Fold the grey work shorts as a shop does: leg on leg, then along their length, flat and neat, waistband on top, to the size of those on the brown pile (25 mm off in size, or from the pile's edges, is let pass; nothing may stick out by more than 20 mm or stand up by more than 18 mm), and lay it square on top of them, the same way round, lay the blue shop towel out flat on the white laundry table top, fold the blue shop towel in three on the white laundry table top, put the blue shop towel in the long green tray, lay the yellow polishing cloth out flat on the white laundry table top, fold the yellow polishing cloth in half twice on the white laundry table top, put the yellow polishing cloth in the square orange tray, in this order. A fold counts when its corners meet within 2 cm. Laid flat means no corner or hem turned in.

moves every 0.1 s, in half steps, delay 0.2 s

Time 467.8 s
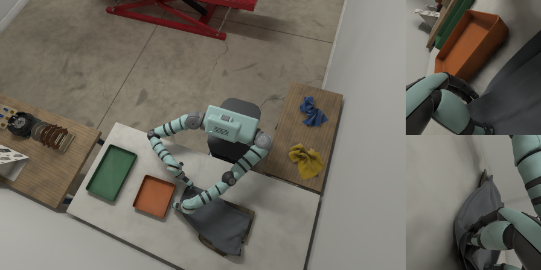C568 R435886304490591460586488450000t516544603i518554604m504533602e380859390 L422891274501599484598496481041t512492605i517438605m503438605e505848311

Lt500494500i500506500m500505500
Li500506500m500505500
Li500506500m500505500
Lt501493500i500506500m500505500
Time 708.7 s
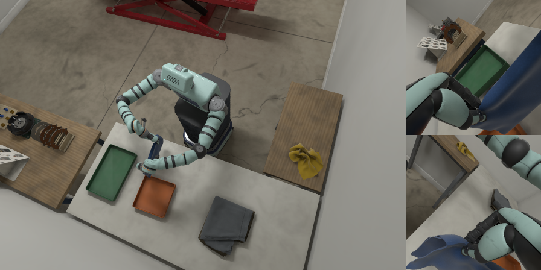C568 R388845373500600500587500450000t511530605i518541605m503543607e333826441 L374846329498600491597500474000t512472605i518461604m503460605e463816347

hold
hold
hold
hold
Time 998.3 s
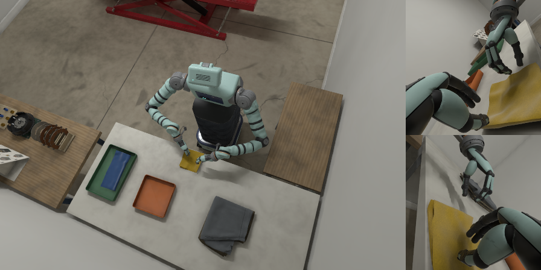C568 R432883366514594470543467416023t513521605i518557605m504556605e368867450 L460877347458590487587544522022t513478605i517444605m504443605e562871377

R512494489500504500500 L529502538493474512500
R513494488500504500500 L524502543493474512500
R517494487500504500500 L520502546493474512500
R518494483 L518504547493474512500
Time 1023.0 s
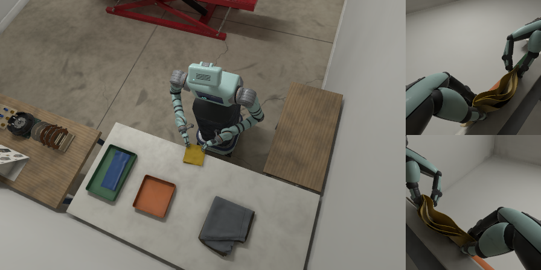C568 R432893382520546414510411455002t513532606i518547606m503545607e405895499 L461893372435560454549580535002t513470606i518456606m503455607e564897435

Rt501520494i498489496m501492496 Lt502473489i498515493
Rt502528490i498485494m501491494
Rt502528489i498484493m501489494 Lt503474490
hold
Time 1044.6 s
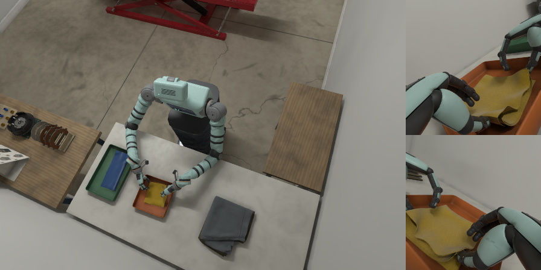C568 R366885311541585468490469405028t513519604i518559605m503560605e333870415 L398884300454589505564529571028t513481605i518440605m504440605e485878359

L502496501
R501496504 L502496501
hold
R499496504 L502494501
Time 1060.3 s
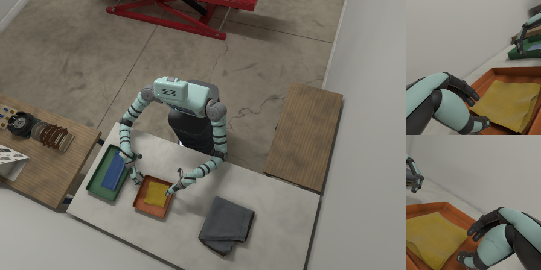C568 R358873318541585468490469405028t513519604i518559605m503560605e324864421 L408872300454589505564529571028t513481605i518440605m504440605e493874355

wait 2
R497486511497498503500t500494500i500506500m500506500 L510484506496500499500t500505500i500495500m500495500
R491472521496496509500t500488500i500512500m500511500 L517470510491500498500t500511500i500490500m500489500
R489460530495496514500t500484500i500516500m500516500 L524460514489502497500t500515500i500485500m500485500
R487454536494494516500t500482500i500518500m500517500 L534456518486502495500t500517500i500483500m500483500
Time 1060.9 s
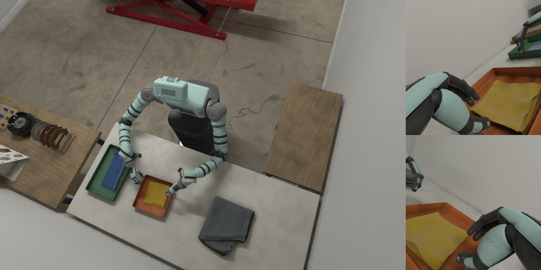C568 R357871319540586467492468406034t513516604i518562605m503563605e323864421 L409870301455589503564530571033t513484605i518437605m504437605e494874355

R488460542492494517500t500483499i500515500m500518500 L537460524484500496500t500518499i500483500m500483500e526500504
R493470545491496515500t500486499i500511500m500513500 L536470530484500496500t500515498i500487499m500486500
R493474545491496513500i500507499 L537476532485500498500i500493498
R493476545488498511500 L539478531487500499500
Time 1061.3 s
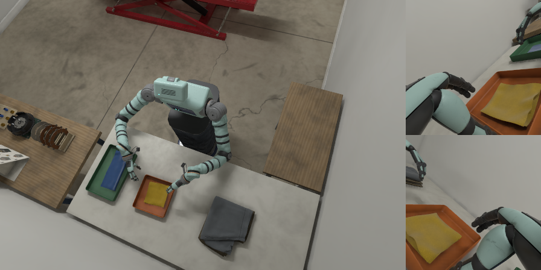C568 R354863327530588464500462407077t513495604i518584605m503585606e318859427 L416862305457590493565536567076t512505605i518415605m503416606e500873355

R496478549488500511500 L541480533488500501500
R501480551490500511500 L540480535486500501500
R501482553490500511500 L540482537485498500500
R499486554488500511500 L540484537485498500500e532514529
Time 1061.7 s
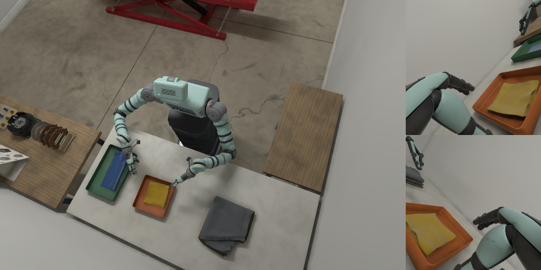C568 R353858338522587457504455411081t513490603i518589604m503589605e314858436 L425858311458589483565543563080t512510603i518414605m503411606e508875359

R500488556488500509500 L539486540485500500500
R501490560490500509500 L540488544486498502500
R501494562490498511500 L541490547486498502500
R503496559490498511500e503510559 L541494547487500499500
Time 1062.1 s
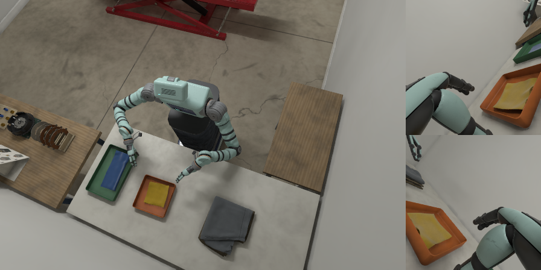C568 R353855350515585449508447415081t513489603i518589604m503589605e311858448 L434855319458586472564550558080t512511603i518415605m503411606e517878365

R502498547492500508500 L533498539490500501500
R502498532495500505500 L521498528494498500500
R502498516497500503500 L512498514
L503498503500500500500
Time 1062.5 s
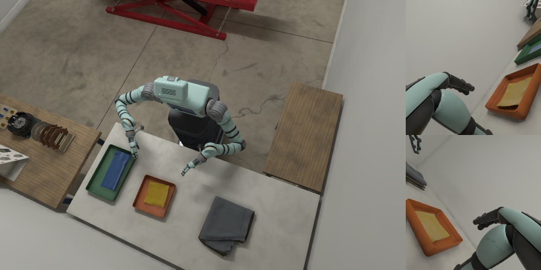C568 R353855361509582443512442419081t513489603i518589604m503589605e312860461 L442854328457583464563556554080t512511603i518415605m503411606e525881375

hold
hold
hold
hold
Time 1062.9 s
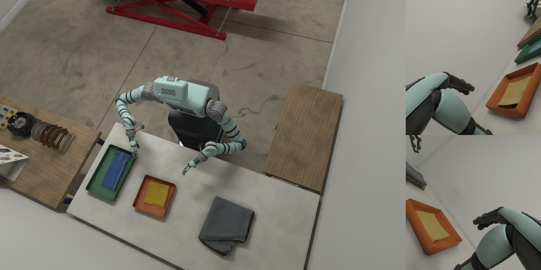C568 R353855362509581442513442420081t513489603i518589604m503589605e312860463 L443854329458583463563556554080t512511603i518415605m503411606e526881376

hold
hold
hold
hold
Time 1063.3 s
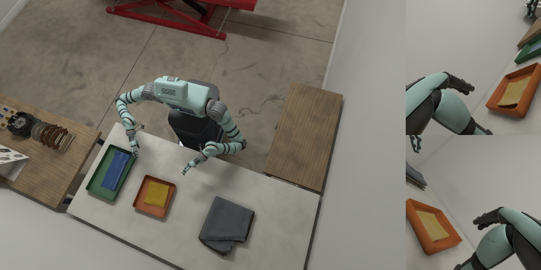C568 R353855362509581442513442420081t513489603i518589604m503589605e312860463 L443854329458583463563556554080t512511603i518415605m503411606e526881376

hold
hold
hold
hold
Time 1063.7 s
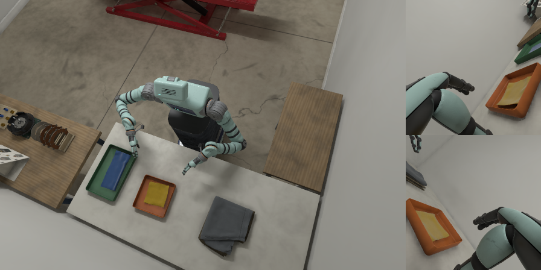C568 R353855362509581442513442420081t513489603i518589604m503589605e312860463 L443854329458583463563556554080t512511603i518415605m503411606e526881376

done
